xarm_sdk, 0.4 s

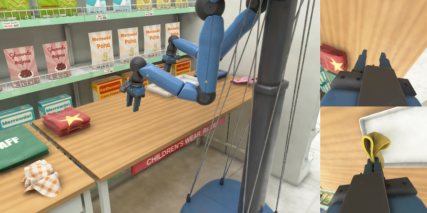R 638 -159 943, 11 23 -97, -4 -97 -24, 8. L 389 371 943, 26 -1 -97, -96 5 -26, 40. Base. Camera -518 1152 1454, 62 -67 -40, -74 -68 -1
right.set_servo_cartesian([638.5, -159.2, 942.7, -166.1, -5.3, -3.9])
right.set_gripper_position(75)
left.set_servo_cartesian([388.9, 370.8, 942.6, -164.9, 0.0, -92.9])
left.set_gripper_position(363)
base.move(0.0, 0.0, 0.0)

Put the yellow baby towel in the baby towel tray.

right.set_servo_cartesian([638.7, -163.8, 919.6, -163.2, -4.9, -4.3])
right.set_gripper_position(49)
left.set_servo_cartesian([388.8, 370.8, 942.6, -164.8, -0.1, -92.9])
base.move(0.0, -0.1, 0.0)
